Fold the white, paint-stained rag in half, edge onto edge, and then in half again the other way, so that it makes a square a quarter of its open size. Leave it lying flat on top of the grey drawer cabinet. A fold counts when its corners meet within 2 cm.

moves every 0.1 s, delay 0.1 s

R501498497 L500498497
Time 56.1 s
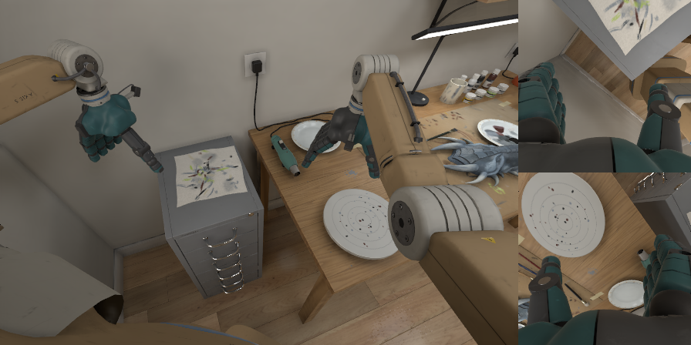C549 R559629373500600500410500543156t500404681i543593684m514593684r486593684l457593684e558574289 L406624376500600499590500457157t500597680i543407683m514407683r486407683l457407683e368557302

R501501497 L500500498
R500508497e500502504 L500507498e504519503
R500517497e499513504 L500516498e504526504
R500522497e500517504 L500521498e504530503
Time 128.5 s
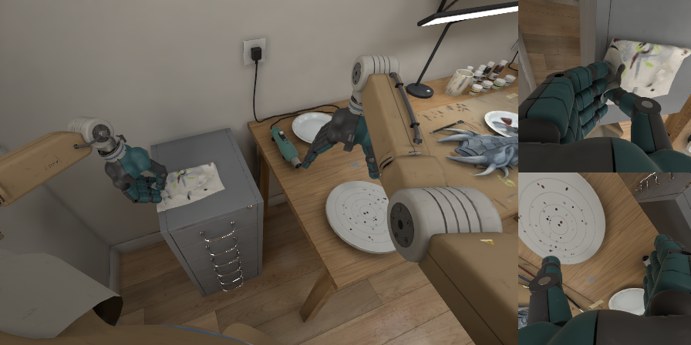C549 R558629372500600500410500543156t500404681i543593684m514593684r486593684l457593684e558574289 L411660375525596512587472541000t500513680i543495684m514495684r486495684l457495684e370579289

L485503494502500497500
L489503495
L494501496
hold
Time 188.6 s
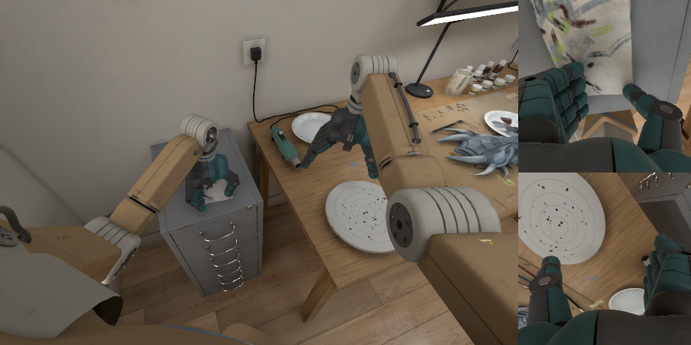C549 R558629372500600500410500543156t500404681i543593684m514593684r486593684l457593684e557574289 L461666372500600500598500518066t500547680i543456684m514456684r486456684l457456684e422614301

hold
Lt500486500
hold
hold
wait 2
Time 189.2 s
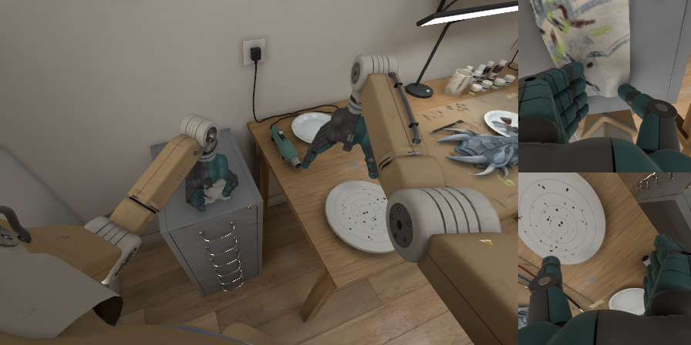C549 R558629372500600500410500543156t500404681i543593684m514593684r486593684l457593684e557574289 L461666373500600500598500518055t500536680i543456684m514456684r486456684l457456684e422614300

hold
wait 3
Lt500515500
hold
hold
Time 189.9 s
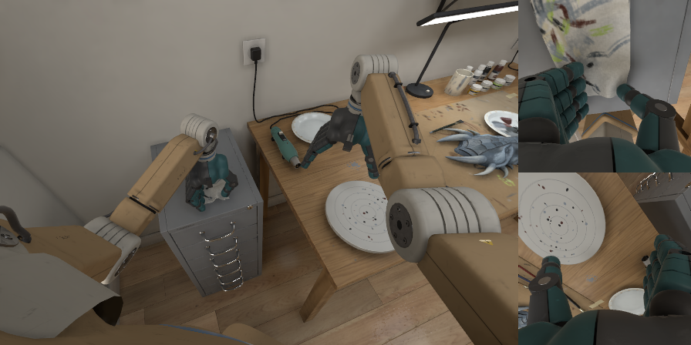C549 R558629372500600500410500543156t500404681i543593684m514593684r486593684l457593684e557574289 L461666372500600500598500518060t500541680i543456684m514456684r486456684l457456684e422614300

hold
hold
hold
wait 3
L499499497501500496500
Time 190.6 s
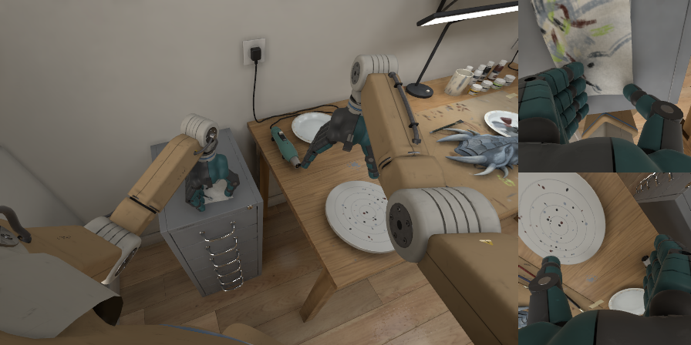C549 R558629372500600500410500543156t500404681i543593684m514593684r486593684l457593684e557574289 L461666372499600500598501518066t500547680i543456684m514456684r486456684l457456684e422614300

L497498497502500492500
hold
hold
L501498499500500500500
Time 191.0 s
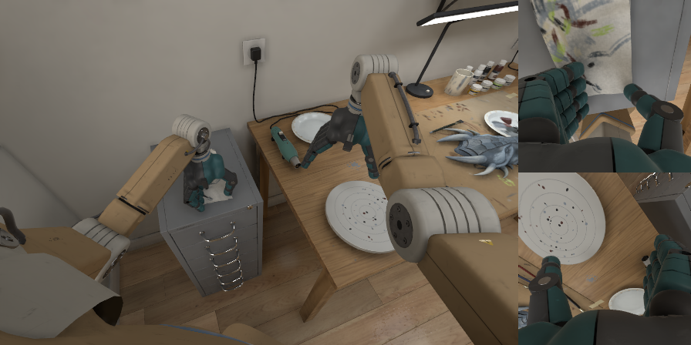C549 R558629372500600500410500543156t500404681i543593684m514593684r486593684l457593684e557574289 L460665372506600501598494518067t500549680i543456683m514456683r486456683l457456683e417613299

hold
hold
hold
hold
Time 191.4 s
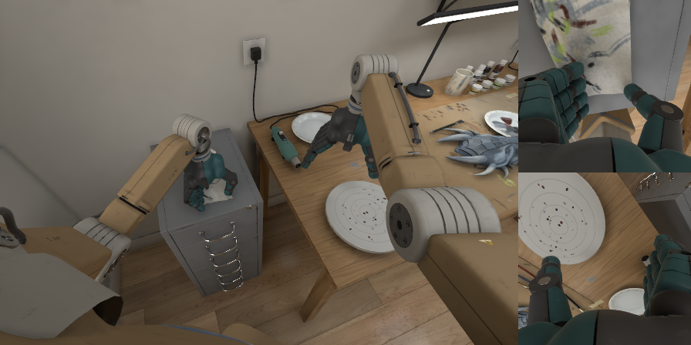C549 R558629372500600500410500543156t500404681i543593684m514593684r486593684l457593684e557575289 L460665372505600501598495518067t500549680i543456684m514456684r486456684l457456684e417613299

Lt500507500
Lt500509500
hold
hold
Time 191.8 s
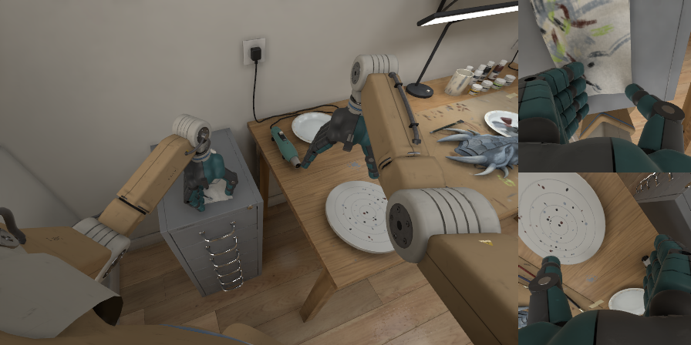C549 R558629372500600500410500543156t500404681i543593684m514593684r486593684l457593684e557575289 L460665372506600501598494518072t500554680i543456684m514456684r486456684l457456684e417613299

hold
hold
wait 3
L500500499500500503500
R501498497 L501501499499500506500
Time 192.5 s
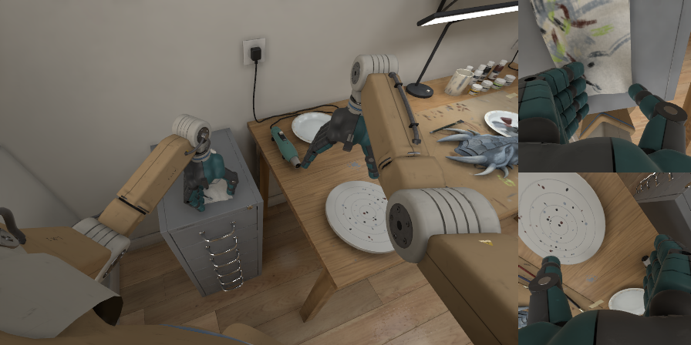C549 R558629372500600500410500543156t500404681i543593684m514593684r486593684l457593684e557575289 L460665372505600501598495518076t500557680i543456684m514456684r486456684l457456684e418614299

L503501499499500506500
L503500499499500505500
hold
hold
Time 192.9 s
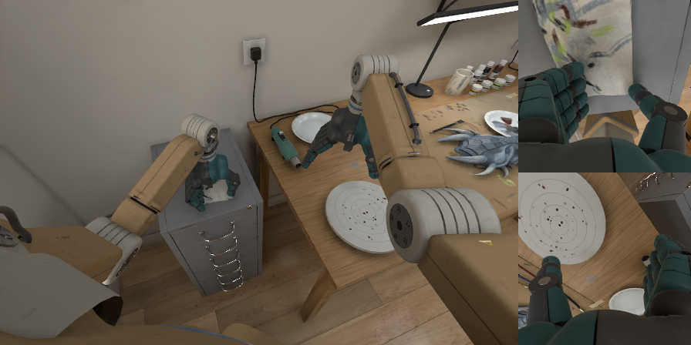C549 R558629372500600500410500543156t500404681i543593684m514593684r486593684l457593684e557575289 L461666372497600500598503518076t500557680i543456684m514456684r486456684l457456684e424614301

Lt500501500
Lt500502501r500500501
hold
hold
L501500498500500500500t500502500
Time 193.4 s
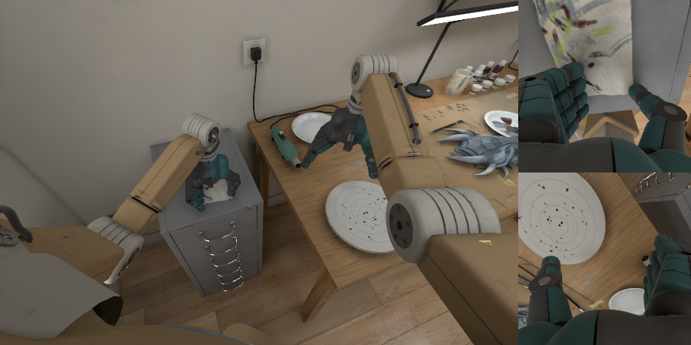C549 R558629372500600500410500543156t500404681i543593684m514593684r486593684l457593684e557575289 L461666372497600500598503518076t500557681i543456684m514456684r486456684l457456684e423614301

L501501498
hold
hold
Lt500483499
Lt500482499
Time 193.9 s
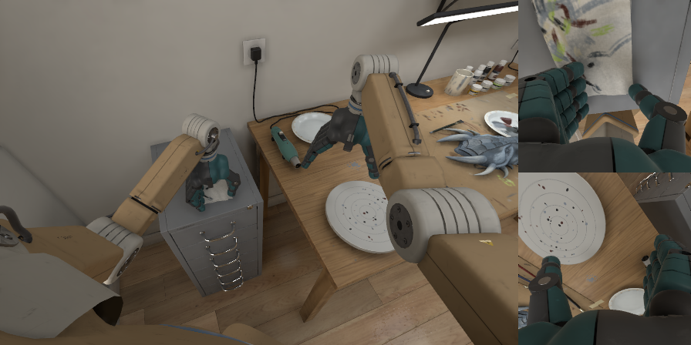C549 R558629372500600500410500543156t500404681i543593684m514593684r486593684l457593684e557575289 L461666372498600500598502518072t500553680i543456684m514456684r486456684l457456684e423614300

hold
L498500498500500501500
Lt500492499
hold
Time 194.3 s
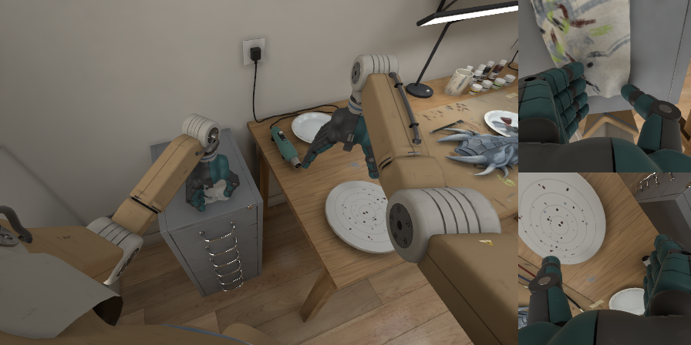C549 R558629372500600500410500543156t500404681i543593684m514593684r486593684l457593684e557575289 L461666372498600500598502518060t500541680i543456684m514456684r486456684l457456684e423614300

hold
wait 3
L500501499
hold
hold
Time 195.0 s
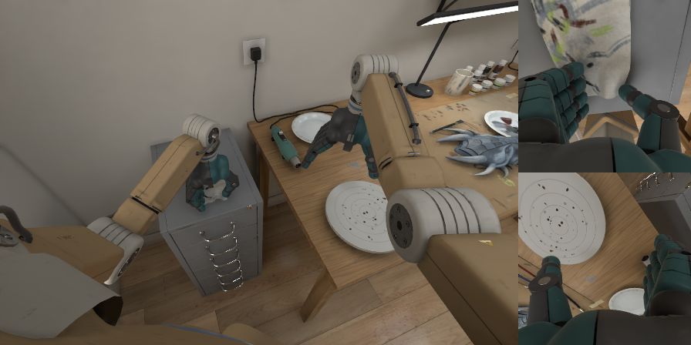C549 R558629372500600500410500543156t500404681i543593684m514593684r486593684l457593684e557575289 L461666372498600500598502517057t500539679i543456684m514456684r486456684l457456684e423615301

hold
L499501498
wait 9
L499502498500500501500
hold
L499501498
